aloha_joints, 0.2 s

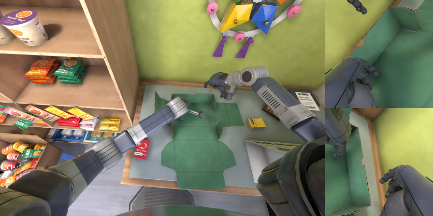R joints 69 61 -88 84 71 -51 -36, 546 -317 963, 14 -16 -98, 74 67 -1, 55, tips 15 -1 124, 15 95 125, 6 44 74, -10 40 66, -22 39 60. L joints -19 37 -47 62 4 -58 38, 486 -159 867, -1 -1 -100, -89 46 0, 49, tips 15 -3 124, 15 -91 125, 6 -44 74, -10 -40 66, -21 -39 59. Torso joints 691. Base. Head -6 57. Camera 101 -5 1538, 54 -6 -84, -10 -99 0
[-0.331, 0.639, -0.813, 1.075, 0.078, -1.005, 0.664, 0.51, 0.015, -0.003, 0.124, 0.015, -0.091, 0.125, 0.006, -0.044, 0.074, -0.010, -0.040, 0.066, -0.021, -0.039, 0.059, 1.207, 1.066, -1.531, 1.459, 1.232, -0.896, -0.621, 0.58, 0.015, -0.001, 0.124, 0.015, 0.095, 0.125, 0.006, 0.044, 0.074, -0.010, 0.040, 0.066, -0.022, 0.039, 0.060, 0.691, 0.000, 0.000, 0.000, -0.100, 0.999]

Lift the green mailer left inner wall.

[-0.336, 0.646, -0.812, 1.070, 0.082, -1.008, 0.664, 0.51, 0.015, -0.003, 0.124, 0.015, -0.091, 0.125, 0.006, -0.044, 0.075, -0.010, -0.040, 0.066, -0.021, -0.039, 0.059, 1.205, 1.074, -1.533, 1.452, 1.243, -0.894, -0.624, 0.57, 0.015, -0.001, 0.124, 0.015, 0.094, 0.125, 0.006, 0.044, 0.075, -0.010, 0.040, 0.066, -0.021, 0.039, 0.060, 0.689, 0.000, 0.000, 0.000, -0.100, 0.999]
